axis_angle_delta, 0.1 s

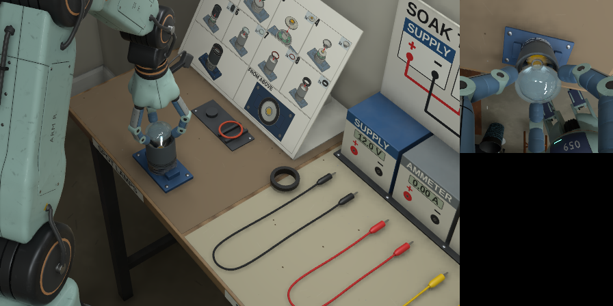R 412 -91 116, 0 0 -100, -88 -47 0, 49, tips 0 -31 146, 30 18 147, -28 16 147. Base. Camera -595 -373 1169, 67 9 -73, 14 -99 0

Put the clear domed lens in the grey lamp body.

position: 0.1 -0.1 -0.3; rotation: 0.40 0.90 -0.19 0.1; gripper: 3.4; thumb: 0.0 0.1 0.0; index: -0.3 -0.2 -0.1; middle: 0.2 -0.1 0.0
base: 0.0 0.0 0.0
